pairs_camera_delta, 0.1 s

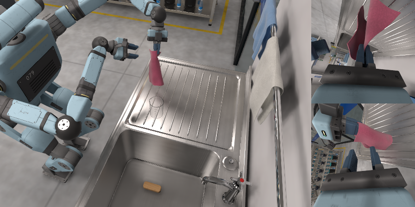R -103 -255 1123, 86 7 51, 2 99 -17, 36. L 4 -265 1149, -6 95 32, 99 1 15, 2. Camera 1831, 0 -65 -76

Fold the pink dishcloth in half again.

R: position x=-1 y=+1 z=+0 rotation rx=-0.2 ry=-0.2 rz=-0.2 | L: position x=+0 y=-1 z=-1 rotation rx=+0.0 ry=+0.7 rz=-0.6 grip=-2
